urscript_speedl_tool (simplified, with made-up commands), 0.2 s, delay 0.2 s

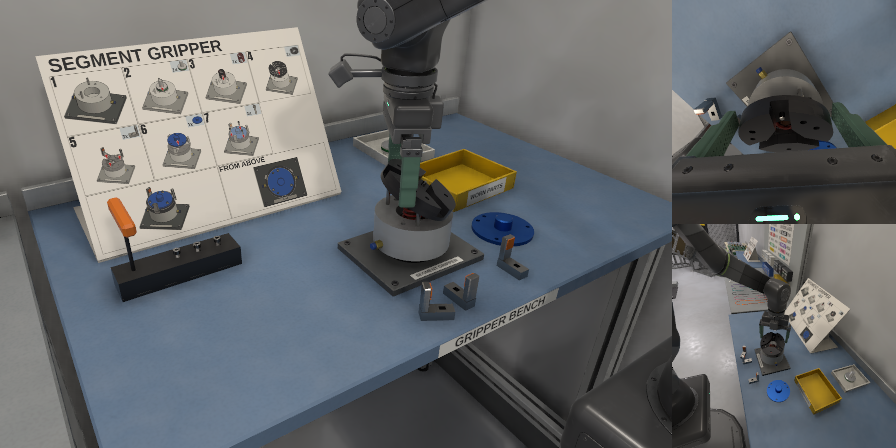R 94 331 685, 0 100 0, -4 0 100, 107. Base. Camera 459, 1 51 86, 100 -1 0

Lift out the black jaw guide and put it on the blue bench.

speedl(in_tool([0.067, -0.071, -0.047, 0.01, 0.01, 0.01]), a=5)
rq_move(31)
set_base([0.002, 0.000, 0.00])
